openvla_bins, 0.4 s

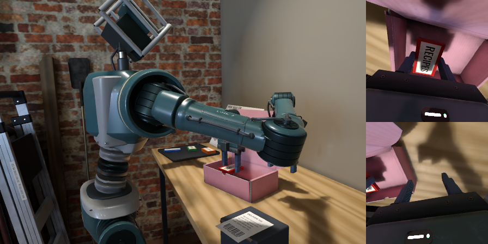R 322 143 800, 4 99 14, 58 9 -81, 72. L 198 187 1007, 4 99 14, 58 10 -81, 57. Base. Camera 404, -4 -99 -14

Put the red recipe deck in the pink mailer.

128 128 128 128 128 128 166 129 161 133 128 129 129 110 128 128 128
